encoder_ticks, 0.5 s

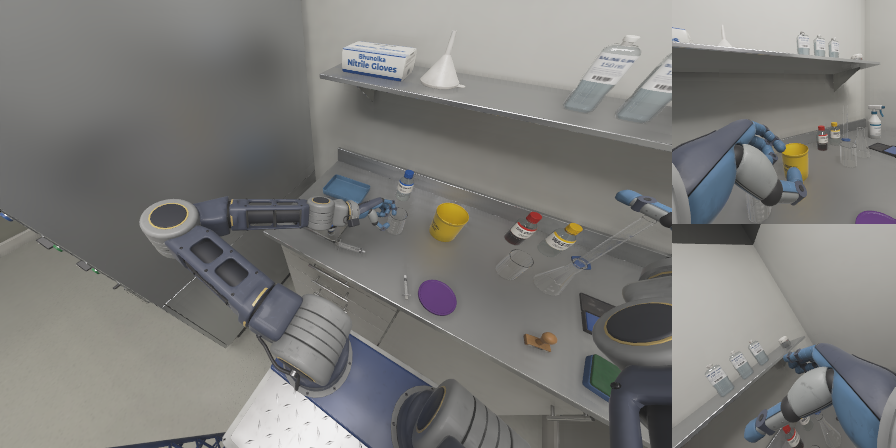R joints 12 -45 -3 146 16 -13 65, 500 -202 564, 94 32 -6, 33 -94 12, 81, tips 13 -10 103, 18 89 104, 3 90 105, -11 90 102. L joints 95 77 87 141 26 -2 -62, 584 127 255, 19 -80 -57, -92 6 -39, 16, tips 14 -19 91, 14 -58 92, 5 -36 63, -9 -34 56. Torso joints 655. Camera 128 41 743, 56 34 -76, 52 -85 0
2188,1534,2017,3709,2231,1901,2782,81,13,-10,103,18,89,104,3,90,105,-11,90,102,3125,2923,3037,3654,2344,2027,1348,16,14,-19,91,14,-58,92,5,-36,63,-9,-34,56,655

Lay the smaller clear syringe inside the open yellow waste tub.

2188,1535,2017,3709,2231,1901,2782,81,13,-10,103,18,89,104,3,90,105,-11,90,102,2968,2845,2974,3680,2223,1913,1241,15,14,-20,90,14,-58,91,5,-36,62,-9,-34,55,655
